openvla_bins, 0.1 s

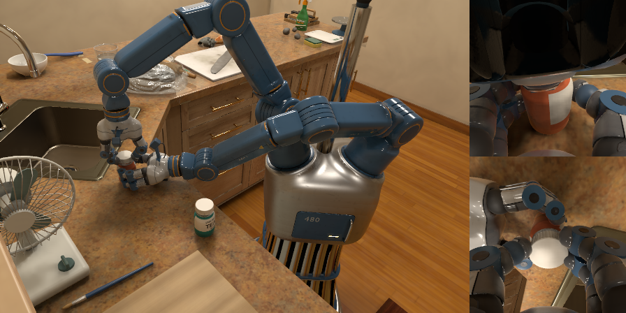R -296 -6 894, -6 81 59, -99 4 -14, 29, tips 0 -28 115, 16 20 116, -14 28 116. L -293 35 931, -100 6 6, 2 -59 80, 42, tips 0 33 115, 16 -31 117, -15 -33 117. Camera 641, 6 -80 -60

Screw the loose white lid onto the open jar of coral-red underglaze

128 128 128 126 158 150 32 128 128 128 128 128 128 127 128 128 128 128 128 128 128 128 60 128 128 128 128 128 128 128 128 128
